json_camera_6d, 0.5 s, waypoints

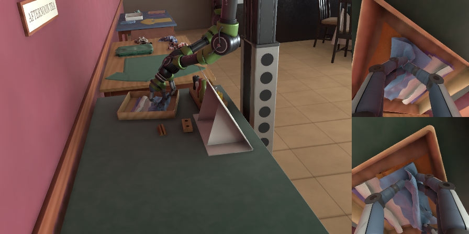R -55 -133 1934, 0 91 41, 91 17 -38, 21, tips 0 -20 145, 12 18 147, -12 18 147. L -102 -66 1779, -6 86 50, -93 13 -34, 0, tips 0 -3 142, 12 -14 146, -12 -16 144. Base. Camera 743, -7 -90 -42
{"right": {"position": [-0.055, -0.133, 1.934], "rotation": [0.415, -0.375, 0.829, 0.910, 0.169, -0.379], "gripper": 0.021, "thumb": [0.000, -0.020, 0.145], "index": [0.012, 0.018, 0.147], "middle": [-0.012, 0.018, 0.147]}, "left": {"position": [-0.102, -0.066, 1.779], "rotation": [0.364, 0.487, -0.794, -0.929, 0.132, -0.344], "gripper": 0.000, "thumb": [0.000, -0.003, 0.142], "index": [0.012, -0.014, 0.146], "middle": [-0.012, -0.016, 0.144]}, "base": [0.000, 0.000, 0.000]}

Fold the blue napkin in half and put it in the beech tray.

{"right": {"position": [-0.056, -0.126, 1.932], "rotation": [0.206, -0.424, 0.882, 0.978, 0.068, -0.196], "gripper": 0.026, "thumb": [0.000, -0.022, 0.146], "index": [0.012, 0.021, 0.147], "middle": [-0.012, 0.021, 0.147]}, "left": {"position": [-0.102, -0.066, 1.779], "rotation": [0.364, 0.487, -0.794, -0.929, 0.133, -0.344], "gripper": 0.000, "thumb": [0.000, -0.014, 0.135], "index": [0.012, 0.001, 0.141], "middle": [-0.012, -0.010, 0.142]}, "base": [0.000, 0.000, 0.000]}
